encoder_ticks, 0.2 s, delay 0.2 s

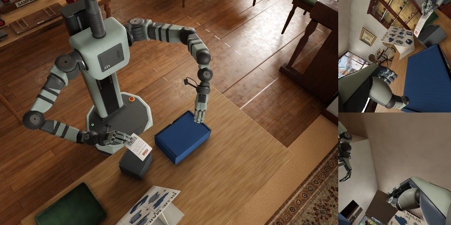R joints 74 67 66 110 -62 -3 -102, 546 -201 947, 78 59 -19, 22 3 98, 0, tips 12 35 104, 20 42 105, 4 45 104, -9 36 47. L joints 101 33 96 65 56 -14 -98, 652 118 947, 14 -16 -98, -65 73 -21, 51, tips 12 -7 104, 18 -71 105, 4 -71 105, -10 -71 102. Torso joints 605. Base. Camera 1063 -432 2017, -40 36 -84, 66 75 1
2886,2808,2801,3302,1346,2014,883,0,12,35,104,20,42,105,4,45,104,-9,36,47,3194,2418,3145,2793,2684,1894,933,51,12,-7,104,18,-71,105,4,-71,105,-10,-71,102,605,0,0,2048

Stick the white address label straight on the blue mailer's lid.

2885,2788,2803,3311,1343,2047,863,0,15,50,98,17,33,102,4,39,102,-9,36,47,3194,2418,3145,2792,2684,1893,932,50,12,-7,104,18,-70,105,3,-70,106,-10,-71,102,605,0,0,2048
